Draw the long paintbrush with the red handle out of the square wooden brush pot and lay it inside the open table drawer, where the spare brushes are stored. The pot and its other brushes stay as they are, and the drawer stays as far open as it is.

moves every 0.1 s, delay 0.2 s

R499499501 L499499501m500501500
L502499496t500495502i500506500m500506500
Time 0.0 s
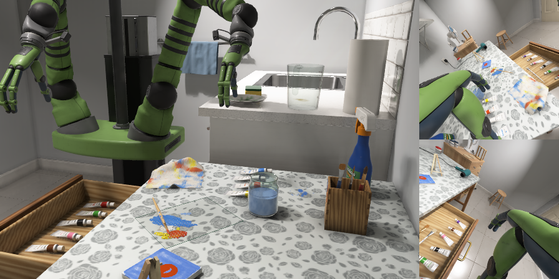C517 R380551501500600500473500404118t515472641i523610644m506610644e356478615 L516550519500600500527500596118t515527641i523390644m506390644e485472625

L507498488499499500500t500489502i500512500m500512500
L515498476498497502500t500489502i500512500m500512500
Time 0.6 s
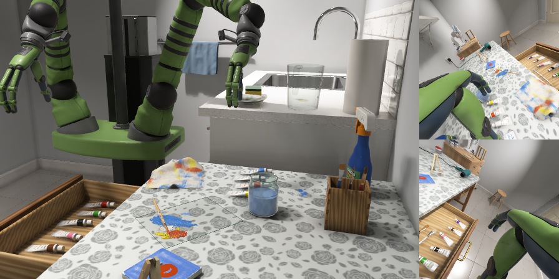C517 R380551500500600500473500404118t515472641i523610644m506610644e356478615 L522549508496600497521504598092t515514645i523407644m506407644e488474615

L524498466489481510500t500498498i500512500m500512500
L521498469489481510500t500499497i500512500m500512500
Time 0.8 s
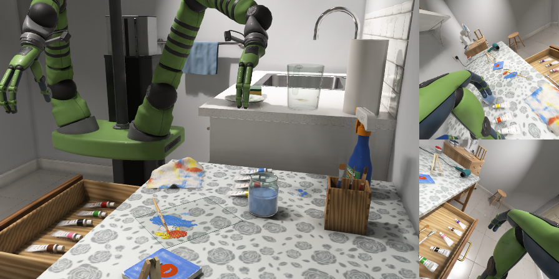C517 R380551500500600500473500404118t515472641i523610644m506610644e356478615 L527549500491599491510510599080t515510646i523415644m506415644e490475609

L520498470489480510500t500492499i500512500m500512500
L520499470490480510500t500489502i500512500m500512500
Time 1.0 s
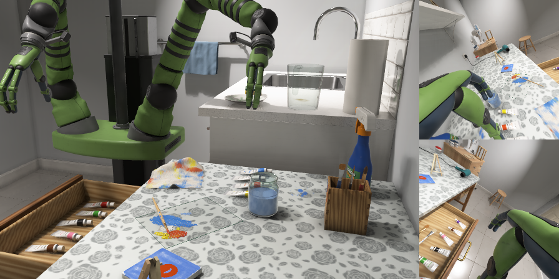C517 R380551500500600500473500404118t515472641i523610644m506610644e356478615 L530549496488598486502515599075t515511644i523421644m506421644e491476608

L520499470490480510500t500488502i500512500m500512500
L520499469490481510500t500488502i500512500m500512500
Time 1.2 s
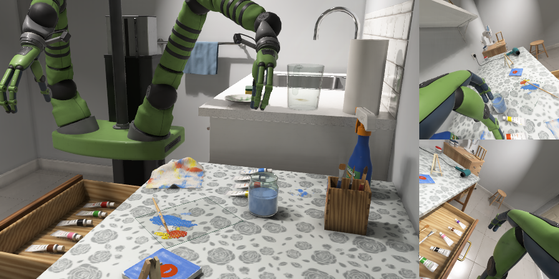C517 R380551500500600500473500404118t515472641i523610644m506610644e356478615 L533549490484596478489520597063t515506644i523428644m506428644e492477605

L519498470489481510500t500488502i500505500m500505500
L519498470489481510500t500488501i500505500m500505500
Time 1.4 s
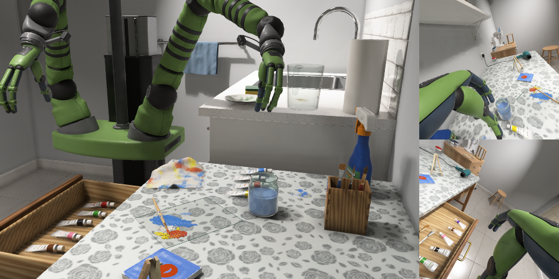C517 R380551500500600500473500404118t515472641i523610644m506610644e356478615 L537549484481594471477524594048t515498645i523436644m506436644e493478602

L519498470489480510500t500488501
L519499470490480509500t500489500
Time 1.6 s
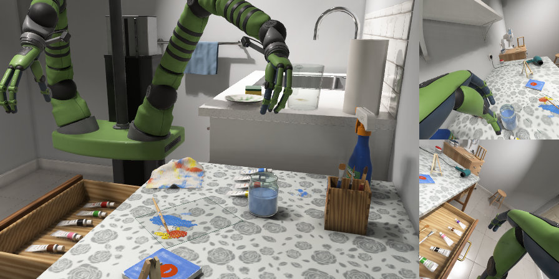C517 R380551500500600500473500404118t515472641i523610644m506610644e356478615 L540549479479591464465528589036t515491646i523440644m506440644e494480599

L518499470490480509500t499500500
L518499470490480510500t500491500i499507497m500504498
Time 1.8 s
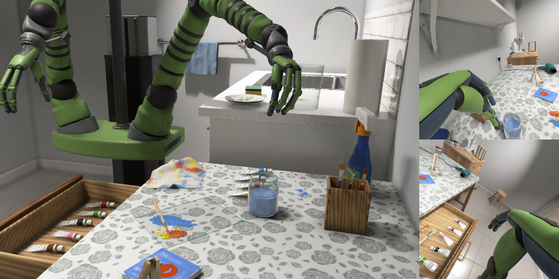C517 R380551500500600500473500404118t515472641i523610644m506610644e356478615 L543548473479587456453531583027t515484647i523442644m506442644e495481596

L518499469489480510500t500498500i500500499m501500500
L517499471490482509500t500495500i500499500m500499500
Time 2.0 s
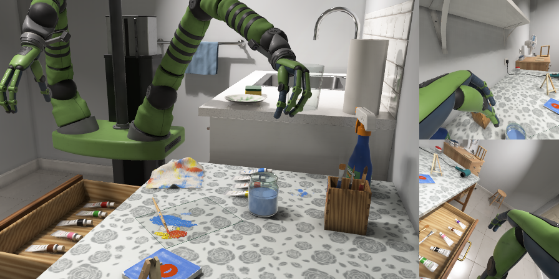C517 R380551500500600500473500404118t515472641i523610644m506610644e356478615 L547548467480583449442532575024t515482647i523443644m506443644e496482593

L514499475491484508500t500495500i500500501m500499500
L512497479493487507500t501484500i499508497m499505498
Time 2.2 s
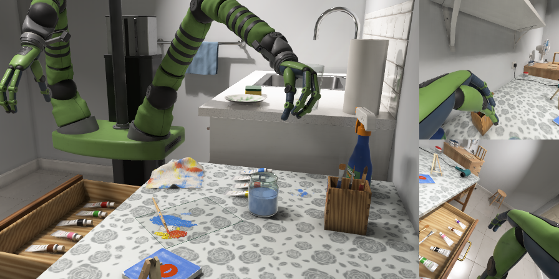C517 R380551500500600500473500404118t515472641i523610644m506610644e356478616 L550548461481579441432533566018t515478647i523445642m506444643e497484590

L511498481493487506500t500497500i500501500m500501500
L511499481494488506500t500503499i501496501m500498501
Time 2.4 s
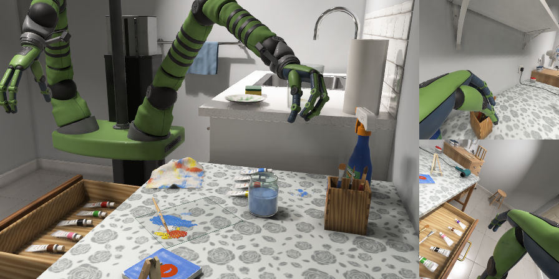C517 R380551500500600500473500404118t515472641i523610644m506610644e356478616 L553548456483574435424532556012t515472647i523447643m506444643e499487587

L511500481493487506500e484508471
L512500479492486507500t500504500e475509463
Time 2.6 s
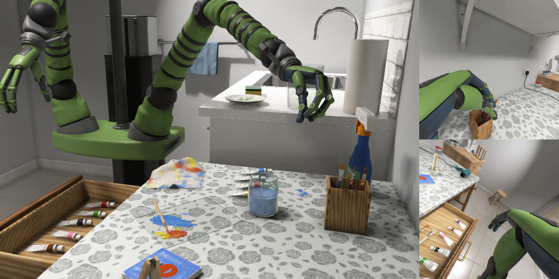C517 R380551501500600500473500404118t515472641i523610644m506610644e356478616 L555548453485571432419531550011t515471647i523446643m506445643e499489584

L515499475491483508500e467513454
L517499470490481509500e463519446
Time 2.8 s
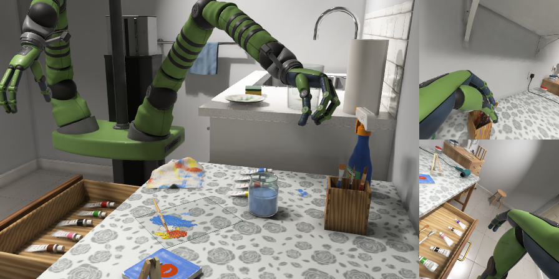C517 R380551501500600500473500404118t515472641i523610644m506610644e356478616 L557549449487569428415529543016t515474646i523443643m506443644e497490579

L518500468490480509500e462526444
L517502467489480510500e464533444
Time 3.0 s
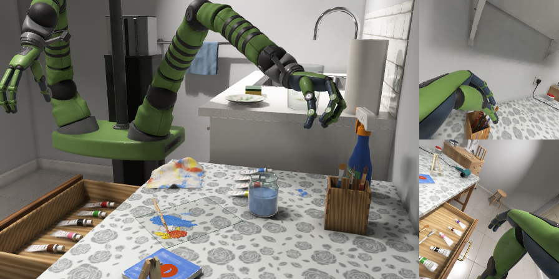C517 R380551500500600500473500404118t515472641i523610644m506610644e356478616 L559549446490565425410527535017t515475647i523443644m506442644e494491575

L518505464489480510500e470542445
L519509461489481509500
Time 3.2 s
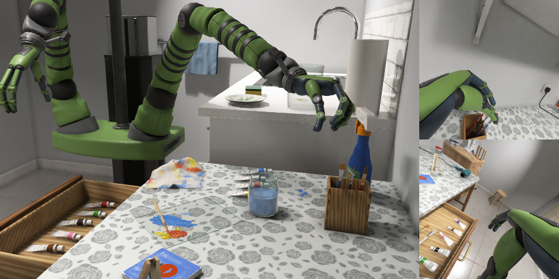C517 R380551500500600500473500404118t515472641i523610644m506610644e356477616 L564550438497559420405523520018t515475647i523443644m506442644e486497562

L522514456491483508500
L522517456492486506500e519561465
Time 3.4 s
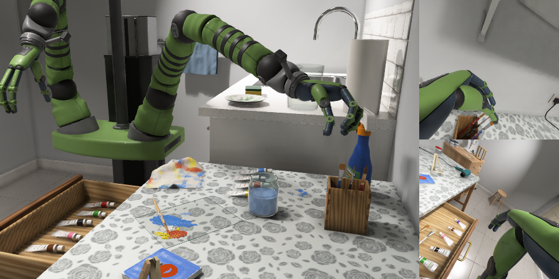C517 R380551500500600500473500404118t515472641i523610644m506610644e356477616 L568551432503554416402518509018t515475647i523443644m506442644e482504554

L520517463495491504500e529556477
L516512476496495502500e527544486
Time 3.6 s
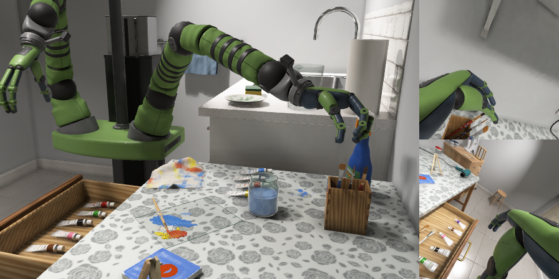C517 R380551500500600500473500404118t515472641i523610644m506610644e356477616 L570553426507552415401515501018t515475647i524443644m506442644e482509550

L510505488e517527493
hold
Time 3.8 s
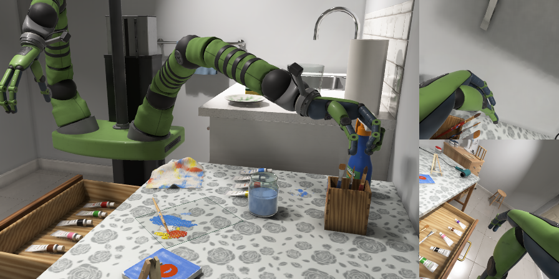C517 R380551500500600500473500404118t515472641i523610644m506610644e356477616 L574556419510550414401513496018t515475647i524443644m506442644e487519545

hold
L500498502500499500500
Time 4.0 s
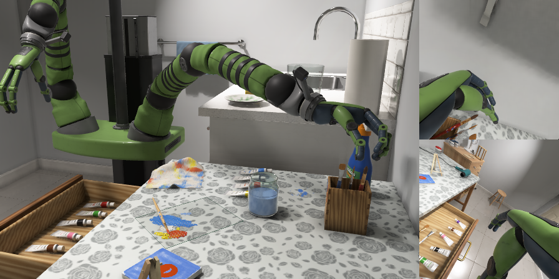C517 R380551500500600500473500404118t515472641i523610644m506610644e356477616 L576557417510549413401512495018t515475647i524443644m506442644e491525544

hold
hold
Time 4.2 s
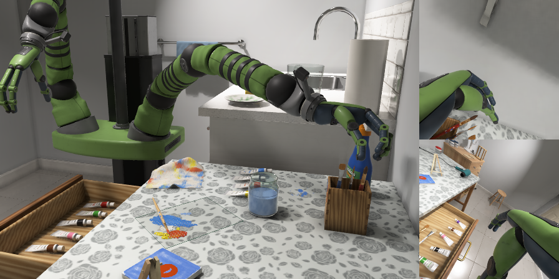C517 R380551501500600500473500404118t515472641i523610644m506610644e356477616 L576557417510548413401512495018t515475647i524443644m506442644e491525544

hold
hold
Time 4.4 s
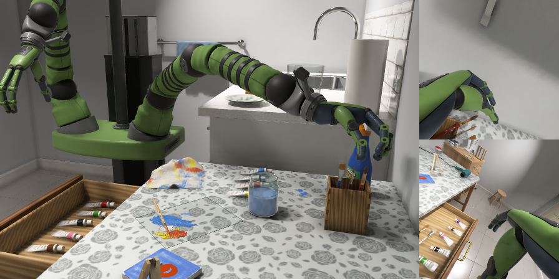C517 R380551500500600500473500404118t515472641i523610644m506610644e356477616 L576557417511549413401512494018t515475647i523443644m506442644e491525544

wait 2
L498497502
hold
L498496502
hold
